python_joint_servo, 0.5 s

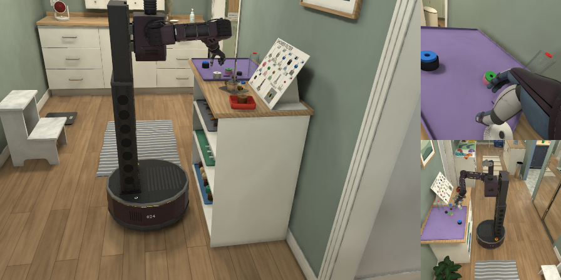R joints 98 9 -110 108 50 -53 103, 442 154 942, -11 26 -96, 93 36 -1, 49, tips 12 8 105, 20 70 105, 5 71 106, -8 34 55, -18 33 50. Torso joints 658. Base. Camera -34 -1785 1463, 21 86 -46, 98 -21 5
arm.servo_j([1.706, 0.157, -1.926, 1.890, 0.873, -0.921, 1.798])
arm.gripper.move(0.049)
arm.move_thumb(0.012, 0.008, 0.105)
arm.move_index(0.020, 0.070, 0.105)
arm.move_middle(0.005, 0.071, 0.106)
arm.move_ring(-0.008, 0.034, 0.055)
arm.move_little(-0.018, 0.033, 0.050)
torso.move(0.658)
base.move(0.000, 0.000, 0.000)

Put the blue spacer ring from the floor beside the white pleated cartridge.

arm.servo_j([1.791, -0.023, -1.978, 1.765, 1.000, -1.107, 1.701])
arm.gripper.move(0.060)
arm.move_thumb(0.012, 0.003, 0.105)
arm.move_index(0.020, 0.075, 0.105)
arm.move_middle(0.005, 0.076, 0.105)
arm.move_little(-0.018, 0.033, 0.049)
torso.move(0.660)
